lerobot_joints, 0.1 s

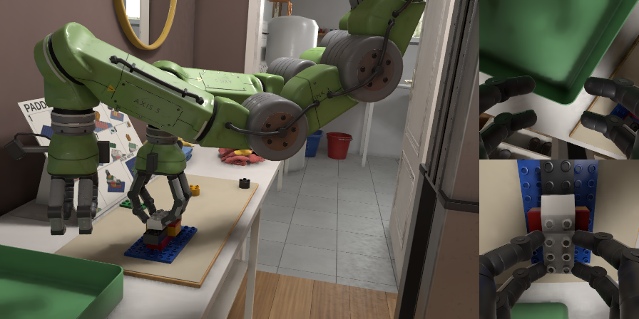R joints -45 31 24 39 142 115 9, 470 198 83, 2 1 -100, -100 3 -2, 25, tips 19 -21 146, 18 20 144, -18 20 145, -18 -21 146. L joints 26 18 25 70 119 150 -153, 520 410 138, 1 0 -100, 41 -91 0, 42, tips 19 29 131, 18 -29 131, -18 -29 131, -18 29 131. Torso joints 810. Base. Camera 166 985 433, 18 -95 -26, -98 -20 6
{"right_j1.pos": -45.4, "right_j2.pos": 30.8, "right_j3.pos": 24.5, "right_j4.pos": 39.1, "right_j5.pos": 141.8, "right_j6.pos": 114.5, "right_j7.pos": 9.1, "right_grip.pos": 19, "right_thumb_x.pos": 18.7, "right_thumb_y.pos": -20.7, "right_thumb_z.pos": 145.6, "right_index_x.pos": 18.4, "right_index_y.pos": 19.9, "right_index_z.pos": 144.1, "right_middle_x.pos": -18.4, "right_middle_y.pos": 20.0, "right_middle_z.pos": 144.7, "right_ring_x.pos": -18.4, "right_ring_y.pos": -20.7, "right_ring_z.pos": 145.9, "left_j1.pos": 25.8, "left_j2.pos": 18.3, "left_j3.pos": 25.1, "left_j4.pos": 70.2, "left_j5.pos": 118.7, "left_j6.pos": 149.6, "left_j7.pos": -153.2, "left_grip.pos": 33, "left_thumb_x.pos": 18.7, "left_thumb_y.pos": 29.2, "left_thumb_z.pos": 130.9, "left_index_x.pos": 18.4, "left_index_y.pos": -28.9, "left_index_z.pos": 130.7, "left_middle_x.pos": -18.4, "left_middle_y.pos": -29.1, "left_middle_z.pos": 130.6, "left_ring_x.pos": -18.4, "left_ring_y.pos": 29.3, "left_ring_z.pos": 130.6, "t1.pos": 810.2, "forward.pos": 0.0, "left.pos": 0.0, "turn_left.pos": 0.0}

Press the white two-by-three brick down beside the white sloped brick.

{"right_j1.pos": -45.5, "right_j2.pos": 30.5, "right_j3.pos": 23.8, "right_j4.pos": 39.0, "right_j5.pos": 142.0, "right_j6.pos": 113.7, "right_j7.pos": 9.6, "right_grip.pos": 8, "right_thumb_x.pos": 18.6, "right_thumb_y.pos": 6.4, "right_thumb_z.pos": 133.0, "right_index_x.pos": 18.4, "right_index_y.pos": -15.9, "right_index_z.pos": 126.7, "right_middle_x.pos": -18.4, "right_middle_y.pos": -16.8, "right_middle_z.pos": 126.2, "right_ring_x.pos": -18.4, "right_ring_y.pos": 17.6, "right_ring_z.pos": 125.2, "left_j1.pos": 25.8, "left_j2.pos": 18.7, "left_j3.pos": 25.0, "left_j4.pos": 69.8, "left_j5.pos": 118.7, "left_j6.pos": 149.6, "left_j7.pos": -153.2, "left_grip.pos": 33, "left_thumb_x.pos": 18.7, "left_thumb_y.pos": 28.5, "left_thumb_z.pos": 131.0, "left_index_x.pos": 18.4, "left_index_y.pos": -29.1, "left_index_z.pos": 130.8, "left_middle_x.pos": -18.4, "left_middle_y.pos": -29.9, "left_middle_z.pos": 130.9, "left_ring_x.pos": -18.4, "left_ring_y.pos": 29.0, "left_ring_z.pos": 130.5, "t1.pos": 809.0, "forward.pos": 0.0, "left.pos": 0.1, "turn_left.pos": 0.0}
